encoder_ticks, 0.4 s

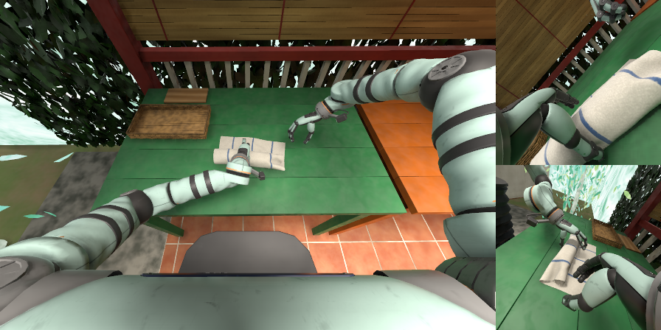R joints 96 41 -138 60 -149 -71 -65, 510 -197 109, -40 8 -91, 27 96 -4, 34, tips 13 16 104, 17 62 105, 4 63 105. L joints 38 20 -63 96 7 -85 102, 492 7 35, 37 -2 -93, -93 6 -38, 81, tips 13 8 103, 18 -87 105, 3 -89 105. Torso joints 294. Base. Head 0 55. Camera 103 -1 607, 51 0 -86, 0 -100 0
3143,2520,480,2728,348,1240,1304,34,13,16,104,17,62,105,4,63,105,2484,2274,1332,3138,2123,1080,3203,81,13,8,103,18,-87,105,3,-89,105,294,0,0,2048,2048,2673

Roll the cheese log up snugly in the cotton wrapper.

3143,2520,480,2728,347,1241,1304,34,13,15,104,17,62,105,4,63,105,2477,2282,1320,3145,2095,1091,3212,70,13,1,105,18,-83,105,3,-84,105,294,0,0,2048,2047,2673
